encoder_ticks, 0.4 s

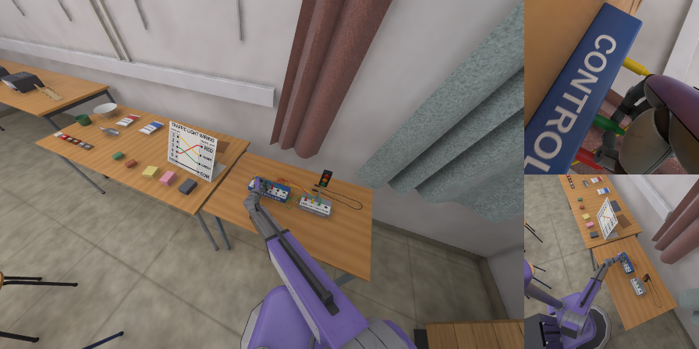R joints -48 63 195 -102 -43 38, 671 435 70, 80 -53 -27, 55 83 1, 0, tips 19 35 104, 19 60 104, 7 33 70, -8 28 65, -17 31 57. Torso joints 709. Base. Head 23 49. Camera 28 204 926, 61 26 -75, 39 -92 0
1504,2760,195,888,1557,2477,0,19,35,104,19,60,104,7,33,70,-8,28,65,-17,31,57,709,0,0,2048,2309,2601

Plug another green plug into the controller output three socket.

1504,2760,194,889,1558,2477,9,18,27,105,18,68,105,7,34,78,-8,29,71,-17,31,62,709,0,0,2048,2308,2601
